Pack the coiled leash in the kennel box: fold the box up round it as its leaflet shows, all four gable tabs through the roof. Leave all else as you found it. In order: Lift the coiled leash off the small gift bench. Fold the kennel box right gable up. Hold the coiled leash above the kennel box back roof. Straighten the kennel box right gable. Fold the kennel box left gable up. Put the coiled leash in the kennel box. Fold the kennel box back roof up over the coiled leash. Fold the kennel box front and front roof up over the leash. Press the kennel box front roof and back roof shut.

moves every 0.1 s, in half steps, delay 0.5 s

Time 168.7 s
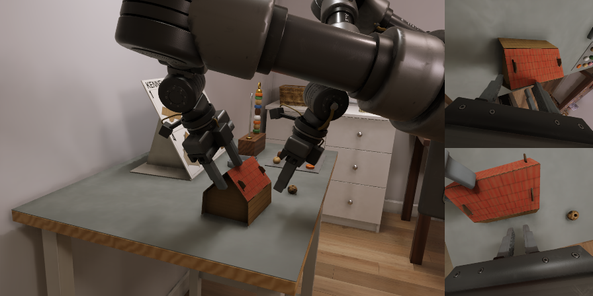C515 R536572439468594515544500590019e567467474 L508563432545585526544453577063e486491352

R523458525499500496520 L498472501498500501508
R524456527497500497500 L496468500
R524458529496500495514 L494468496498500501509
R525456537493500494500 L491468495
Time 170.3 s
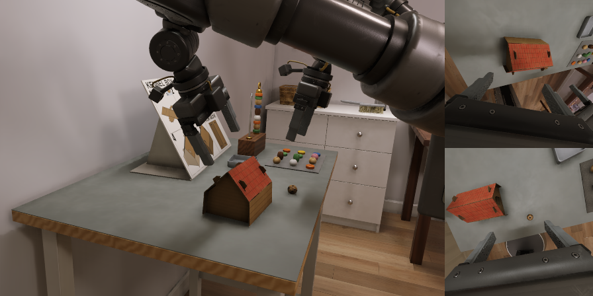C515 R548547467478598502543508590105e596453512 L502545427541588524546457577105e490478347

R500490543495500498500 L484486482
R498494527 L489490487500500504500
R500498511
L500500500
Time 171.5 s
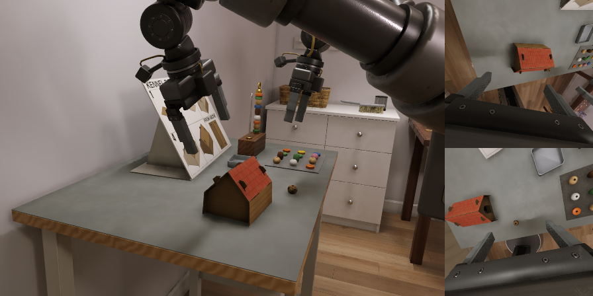C515 R549542484481598494542514590108e610457527 L497539420534591525548460578110e493473342

hold
hold
hold
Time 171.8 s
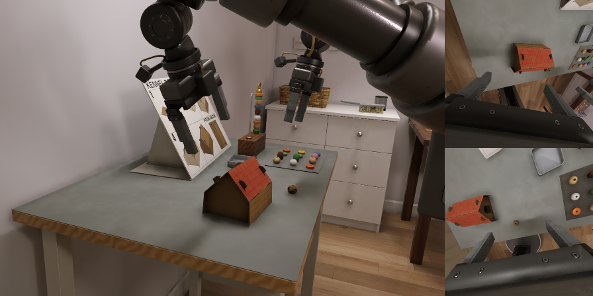C515 R549542484481598494542514590108e609457526 L497539420534591525548460578110e493473342

hold
hold
hold
hold
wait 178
done
